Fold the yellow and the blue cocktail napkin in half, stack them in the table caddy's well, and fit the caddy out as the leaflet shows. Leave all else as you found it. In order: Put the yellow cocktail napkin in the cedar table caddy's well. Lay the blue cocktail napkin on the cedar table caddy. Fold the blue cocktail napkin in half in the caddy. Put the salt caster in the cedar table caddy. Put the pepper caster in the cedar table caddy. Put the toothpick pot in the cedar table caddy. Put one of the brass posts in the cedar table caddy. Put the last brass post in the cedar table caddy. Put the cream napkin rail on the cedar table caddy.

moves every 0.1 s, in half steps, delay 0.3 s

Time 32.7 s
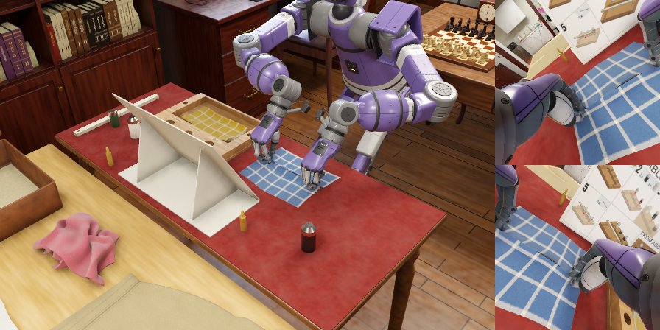C535 R507725577500600500428500431000t515536624i524548625m506549624r490543557e495674664 L539725543500600500573500569000t515461623i523448624m506448625r490457556e630682577

R502452496 L498452504
R502454496 L499454503i500502500
R502464499 L498462501e495480496
R502474499 L497474502t500496499m500503499
R502486499 L498486501i500502499
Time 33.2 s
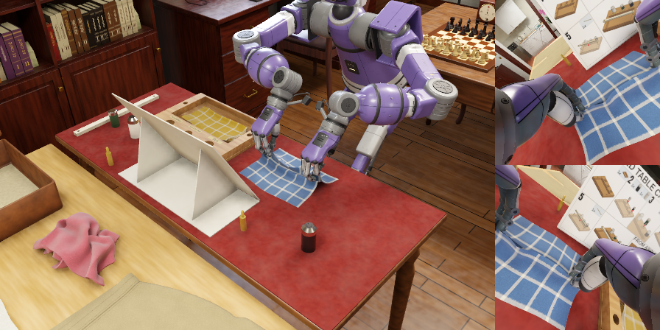C535 R508716576500600500428500431000t515536624i524548625m507548625r490543556e495668663 L538716544500600500573501569000t515461623i523448624m506449624r490457556e629679576

L500496500
Lt500495499i499503499
hold
hold
Lm499504498
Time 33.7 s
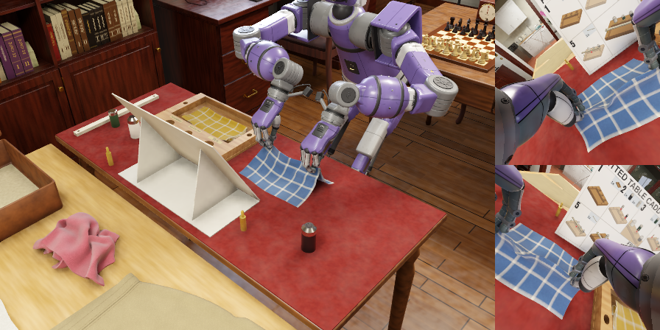C535 R508711576500600500428500431000t515536624i524548625m507548625r490543556e495666663 L538711544500600500573500569000t515461623i523448625m507449625r490457556e629676576

hold
Lt501495498
R500494500 L500496500
R500480500e501474502 L500482500e493510504
R500464500e504450502 L500462500e486512508
R500448500e506436503 L500450500e483504510
R500456500e506444503 L500456500e487492510
R500456500e506446503 L500458500e489486509
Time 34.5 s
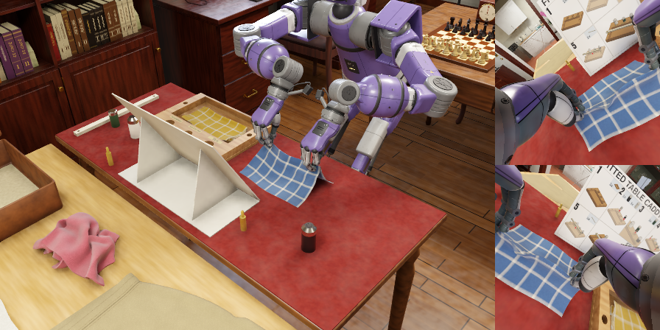C535 R508707576500600499428499431000t515536624i524548625m507548625r490543556e495661663 L538707544500600500573501569000t515461623i523449625m506449625r490457556e627678576

R500464500500500500500e506454503 L498464501e491484508
R498464501e506456503 L500464500e489484509
R500464500e506452503 L500464500e488486511
R500468500e508452502 L500468500e489488513
Re505466501 Le489498513
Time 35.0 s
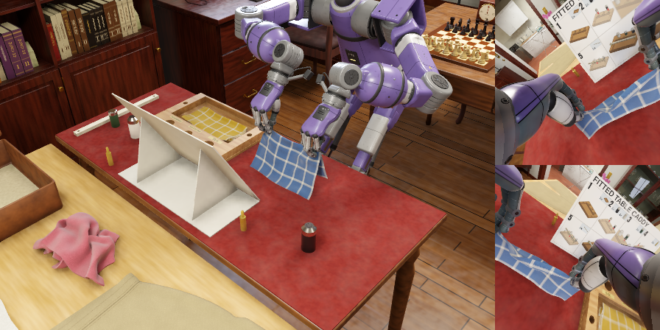C535 R508696576499600499428499431000t515536624i524548625m507548625r490543556e497647664 L538696544500600500573500569000t515461623i523449625m506449625r490457556e624674579

hold
hold
hold
hold
hold
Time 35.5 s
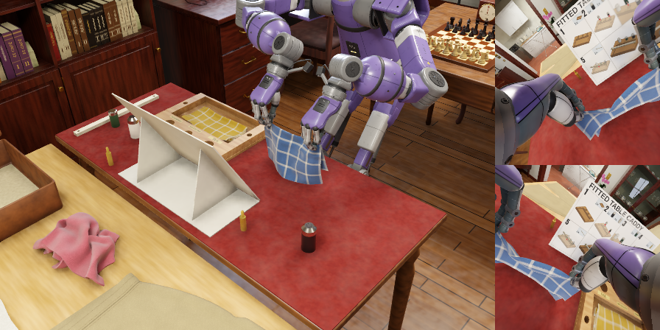C535 R508692576500600500428500431000t515536624i524548625m507548625r490543556e498641664 L538692544500600500573500569000t515461623i523449625m506449625r490457556e622673581

hold
hold
hold
hold
R500500500
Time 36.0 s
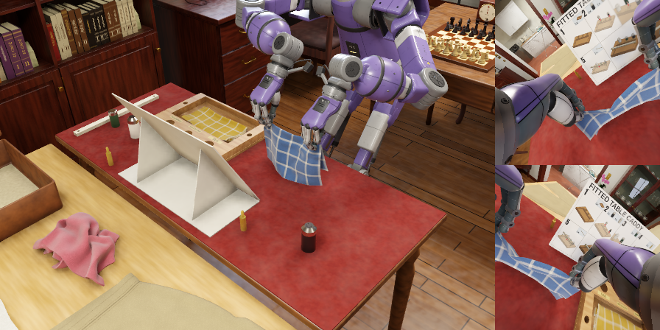C535 R508692576500600500428499431000t515536624i524548625m507548625r490543556e498641664 L538692544500600500573500569000t515461623i523449625m506449625r490457556e622673581

hold
hold
hold
hold
hold
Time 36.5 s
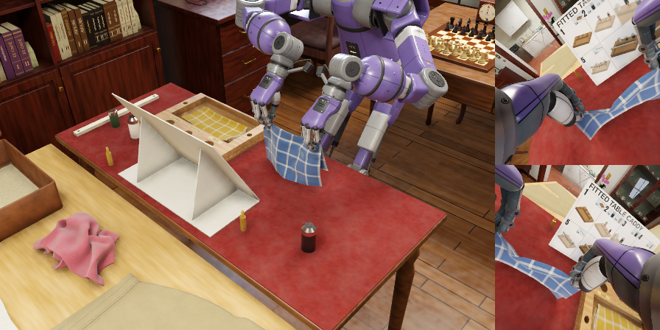C535 R508692576500600499428499431000t515536624i524548625m507548625r490543556e498641664 L538692544500600500573500569000t515461623i523449625m506449625r490457556e622673581

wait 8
R500498500 L500498500
R500486500 L500488500
R499472503 L499472503
R492450514 L492450514
R483440531502500499500 L483440531
R468448553 L471448554
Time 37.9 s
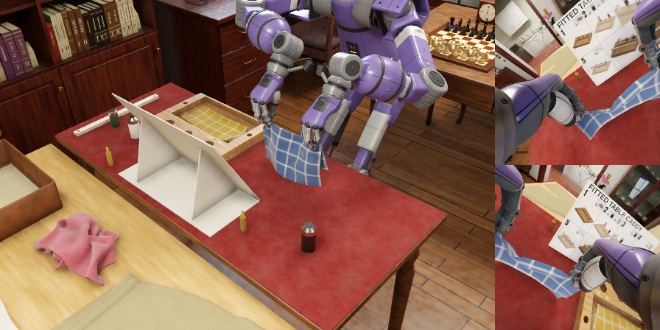C535 R508689576500600499428499431000t515536624i524548625m507548625r490543556e498639665 L538689544500600500573500569000t515461623i523449625m506449625r490457556e621672580

R461472571 L461470571
R457490581 L457488581500498500500
R457496581 L455498582
R455498582502498499500 L456500583
R455500582 L456500583502500499500
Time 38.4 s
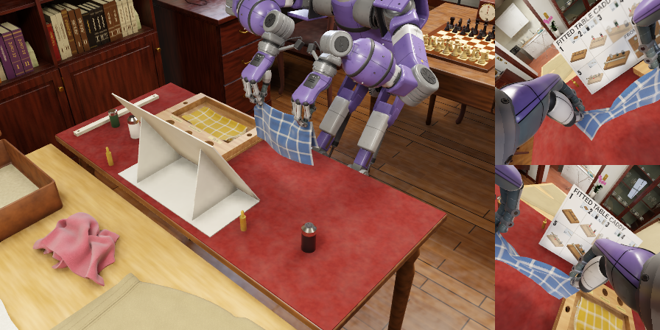C535 R500679590500600500428499431000t515536624i524548625m507548625r490543556e488633677 L530679558500600499572501569000t515461623i523449625m506449625r490457556e612670580

R455502582 L455500582
R455500582 L455500582
R455500582 L454500584e444490514
R455500582 L456498583e452468505
R457500581 L457498581e456450500
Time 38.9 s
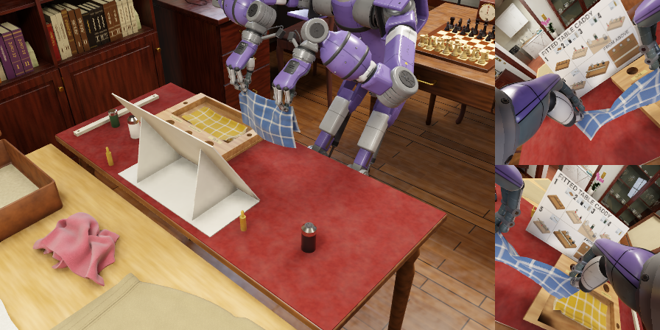C535 R488679612500600500428500430000t515536624i524548625m507548625r490543556e476634699 L518679580500600500572500570000t515461623i523449625m506449625r490457556e598672583

R455500582500498500500 L457500581e455444503
R455498582 L455500582502498499500e449448511
R455502582 L456500583e444454519
R455502582502500499500 L456500583e441456525
R457500581 L457498581e443456529
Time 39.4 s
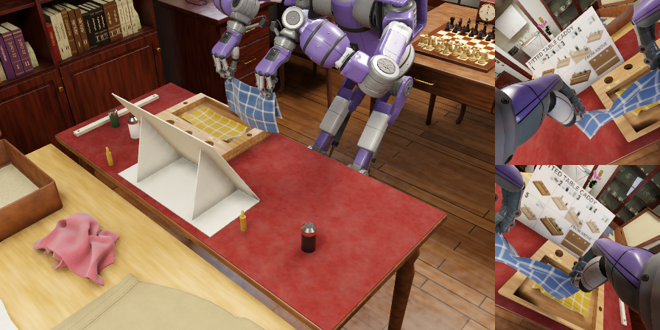C535 R476679633500600499429499430000t515536624i524548625m507548625r490543556e473636724 L507679602500600500571500570000t515461623i523449625m506449625r490457556e585661585

R457498581 L457500581e443448533
R459502577 L459502577e448440535
R466512561 L468510560e461452529
R477526544 L478524543e474472522
R491546521 L490546522e491504508
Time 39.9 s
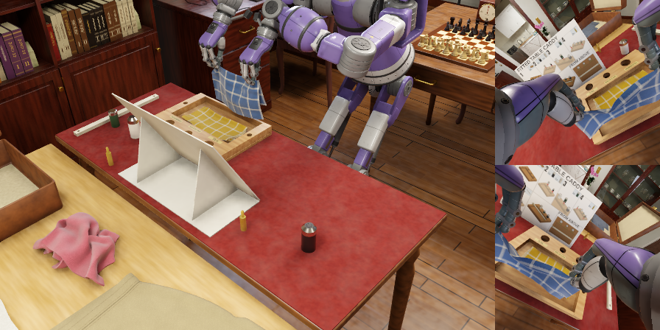C535 R465679654500600500429500430000t515536624i524548625m507548625r490543556e476639747 L495679623501600500571499570000t515461623i523449625m506449625r490457556e570647593

R496564505 L494562506e498526501
R485560486 L487560485e502532499
R472552472 L473550469e502524499
R468540468 L468542468
R472540472 L472540472
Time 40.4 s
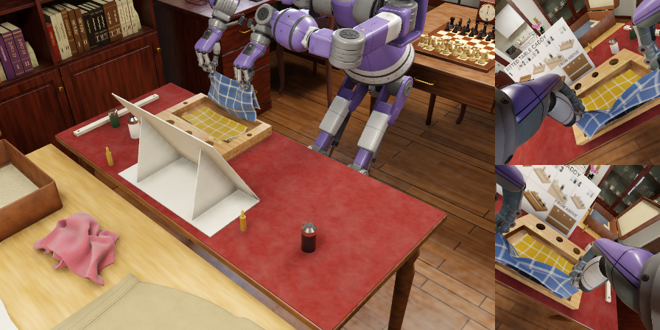C535 R461691659500600500429500430000t515536624i524548625m507548625r490543556e478644752 L491691628501600500571499570000t515461623i523449625m506449625r490457556e567648596

R485542486 L485542486e500534504
R494550494 L493550492e502540503
R489548488 L489548488
R475544477 L478542474
R466538469 L469538467
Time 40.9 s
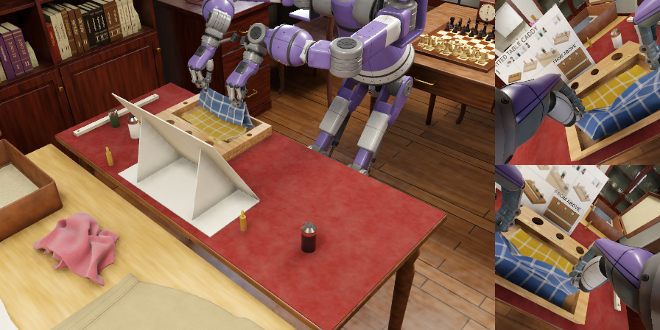C535 R455703653500600500429500430000t515536624i524548625m507548625r490543556e476647746 L486702622501600501571499570000t515461623i523449625m506449625r490457556e566655597

R466538469 L469540467
R471538473 L473540469
R476538479e495508471 L481538476
R485536490 L489536485
R494528497 L497528495
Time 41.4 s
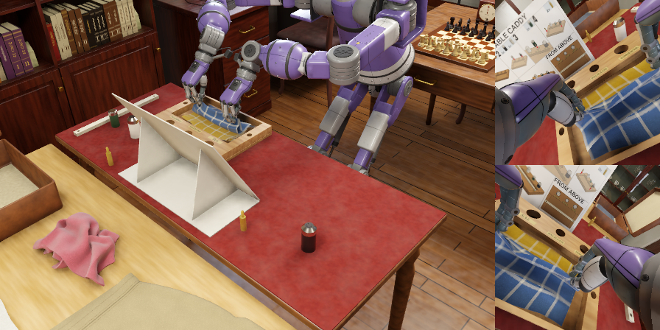C535 R448714647501600500429501430000t515536624i524548625m507548625r490543556e474651738 L479713614501600501571499570000t515461623i523449625m506449625r490457556e565661599

R499518503 L500516500
hold
L500500500
hold
Lt501495499i500503499m500503499
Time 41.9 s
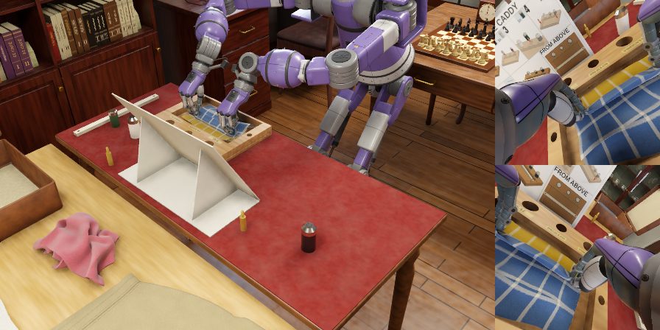C535 R446720645500600500429500430000t515536624i524548625m507548625r490543556e473652735 L477719612500600501571499570000t515461623i523449625m506449625r490457556e565664600

Rt500503499i500501500m500502500r500499502 Lt500499500i500498500m500498500r500501502
Rt500496500i501511501m500512500r500499505 Lt500507501i501490501m501490501r500503506
Rt500491500i501513500m500519500r500498509 Lt500512501i500485500m501484500r500501507
Rt500490501i500518501r500498507 Lt500512501i500487500r500501506
Rr500499505 Lm500492500r500501505
Ri499507500
hold
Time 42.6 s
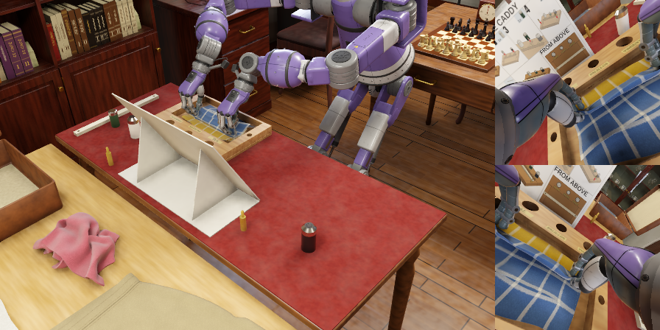C535 R446720645500600500429500430014t515531624i524558625m507562625r490541563e473652735 L477719612500600501571499570016t515469624i524438625m507437625r490459562e565664600

hold
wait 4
R500496500 L500496500
R500492500 L500492500
R500488500 L500488500
R500488500 L500488500
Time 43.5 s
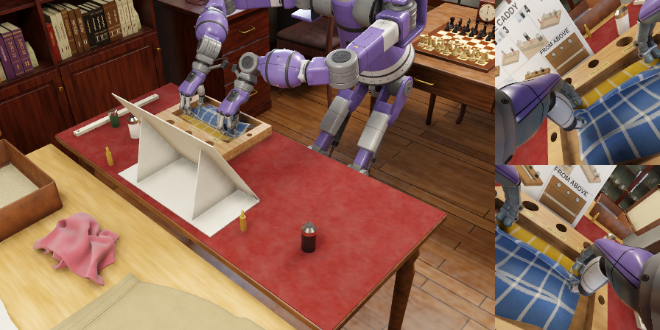C535 R446719645500600500429500430026t515526625i524568625m507567625r490540566e473652735 L477719612500600501571499570026t515473624i523433625m506433625r490460566e565664600

R500488500 L500488500
R500490500 L500490500
R500494500 L500494500
hold
hold
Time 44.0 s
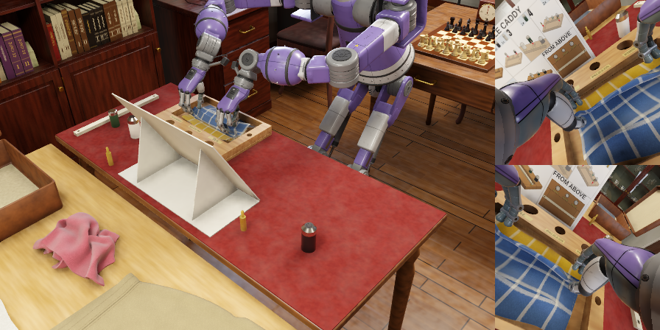C535 R446716645500600500429500430026t515526625i524568625m507567625r490540566e473651736 L477716612500600501571499570026t515473624i523433625m506433625r490460566e565663600

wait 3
R503502501t500497500i500503500m500504500 L498502501t500504500i500496500m500496500
R508504502t500492500i500508500m500508500 L499504503t500508500i500492500m500492500
R509506504 L498508504t500508500e497496502
R509510504 L498512504
R506514503 L498514501
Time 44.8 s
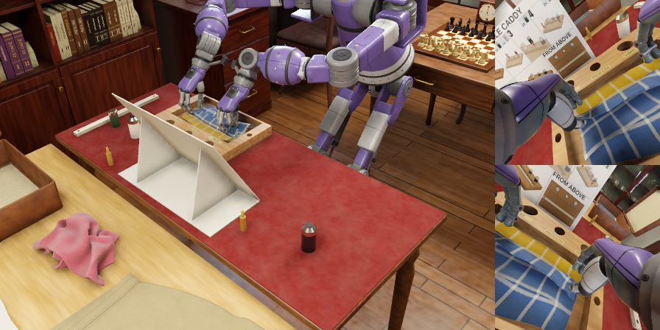C535 R446716645500600500429500430029t515525625i524569625m507569625r490540566e473651736 L477716613500600501571499570029t515475624i523431625m506431625r490460566e565663600

R503518501 L500518500
R500516500 L500518500
R500516500 L500516500
L500510500
R501504502
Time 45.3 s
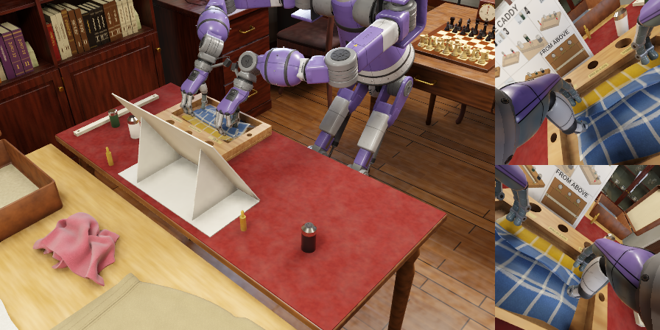C535 R448720646500600500429500430041t515519625i524576625m507575625r490540566e474653736 L477719613500600501571499570042t515482624i523425625m506425625r490460566e564664600

hold
hold
Rt500505500i500498500m500498500 Lt500497500i500502500m500503500
Rt500510500i500492500m500492500 Lt500491500i500507500m500508500
Rt500512500i500489500m500489500 Lt500488500i500511500m500512500
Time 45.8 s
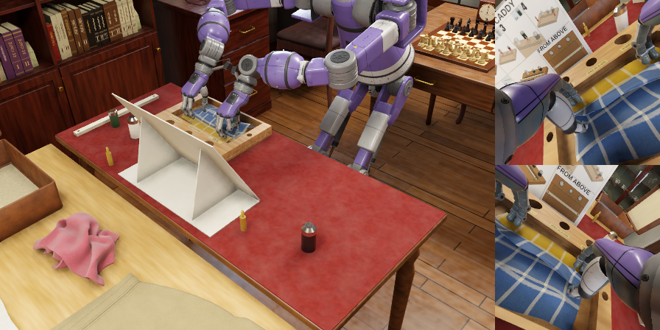C535 R448721646500600500429500430041t515519625i524576625m507575625r490540566e474653736 L477721613500600501571499570042t515482624i523425625m506425625r490460566e564665601

Rt500505500i500489500m500490500 Lt500495500i500505500m500504500
Rt500504500i500495500m500495500 Lt500493499i500503500m500503499r500500499
Rt500504499 Lt500499500i500501500m500502500r500499500
Rt501516495i499494498m499494498r500500498 Lt500498500i500501500m500502500
Rt502524491i498489496m499489495r500500497 Lt501488496i499506498m499507498r500500498
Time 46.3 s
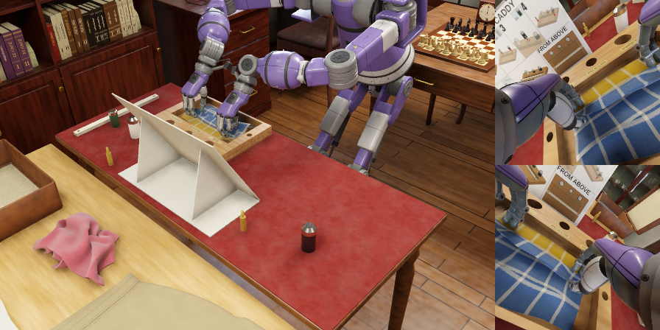C535 R448721646500600500429500430019t515529625i524563625m507563625r490540566e474653736 L477721613500600501571499570023t515472624i523434625m507434625r490460566e564665601

Rt502518493i499491497m499491496 Lt500498500i500503500m500502500r500501500
Rt501506498i500496499m500497499r500500497 Lt500493498i500503499m500504499r500500499
Rt500500501i500499500m500500501r500500497 Lt499505502i501498501m500498501r500500501
Rt499498501m500501501 Lt500499500i501500500m500501500
Rt499496502i500500501m500501501r500501497 Lt501493498i500504500m500504499r500500498
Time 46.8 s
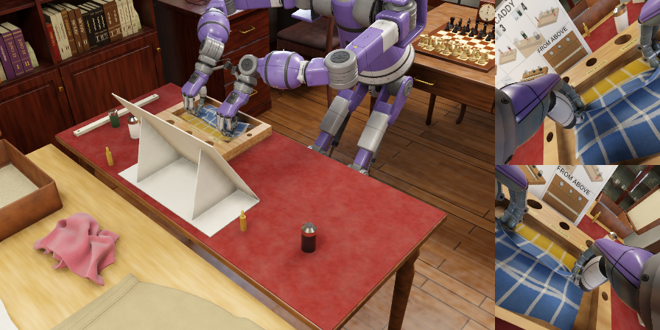C535 R448721646500600500429500430000t516545620i523558623m506556622r490541563e474653736 L477721613500600501571499570011t515465623i523438625m506439624r490460565e564665601

Rt499495502m500502501 Lt502485495i499508498m500508497r500500497
Rt499495502i501501501r500501498 Lt500505502i500499501m500497501r500500501
Rm501501501
Rt500497501r500500502 Lt498513503
Ri500501500m500501501 Lt499505501
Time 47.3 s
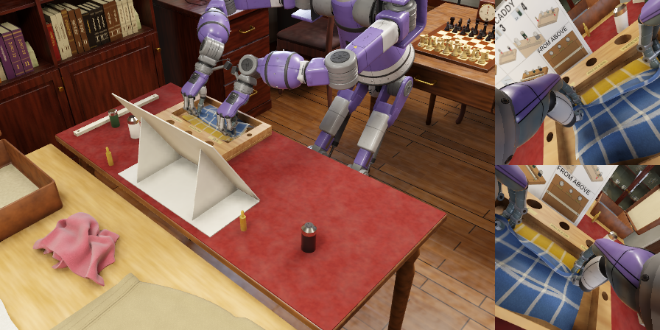C535 R448721646500600500429500430003t515540622i523558625m506558624r490542559e474653736 L477721613500600501571499570000t516458621i523442624m506443623r490460563e564665601

Rt500502500i500499500m500499500r500499503 Lt500494500i500505500m500504500
Rt501505498i499498499m500497499r500500499 Lt500493500
Rt501506498i499497499m500497499r500501497 Lt500493500i500506500m500505500
Rr500501497 Lt500495500i500506500m500505500
Rt500502500r500501497 Lt500495500i500506500m500505500
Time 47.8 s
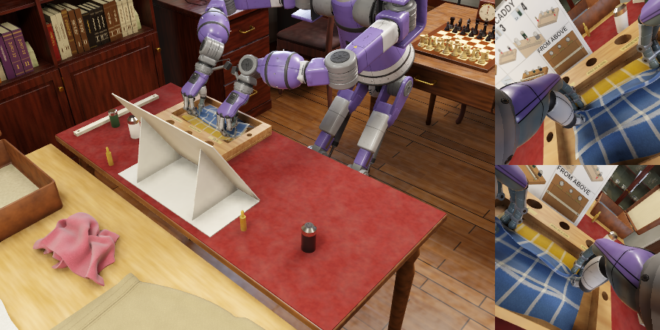C535 R448721646500600500429500430003t515539623i523558625m506557624r490541561e474653736 L477721613500600501571499570008t515464625i524441626m506440625r490460566e564665601

Lt500494500i500506500m500505500
Lt500494500i500507499m500505500
Ri500499500m500499500 Lt500493499m500506499
Lt500497498i499506498m500507499
Rt500502500i500498500r500501499 Lt500491498m500503498
